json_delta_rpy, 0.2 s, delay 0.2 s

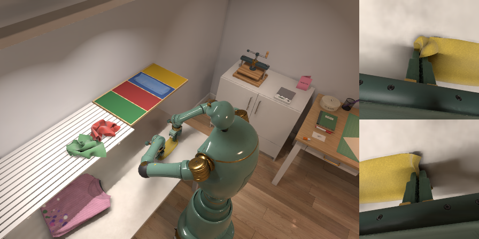R 474 -132 795, 0 8 -100, 4 -100 -8, 4. L 466 82 796, 7 -7 -99, 3 -100 8, 3. Base. Camera -220 960 2302, 37 -61 -70, -81 -58 8

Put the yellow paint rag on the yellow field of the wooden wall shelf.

{"right": {"position": {"x": 0.2, "y": 0.5, "z": 13.5}, "grip": 0.05}, "left": {"position": {"x": 0.0, "y": 0.2, "z": 13.9}, "grip": 0.01}}
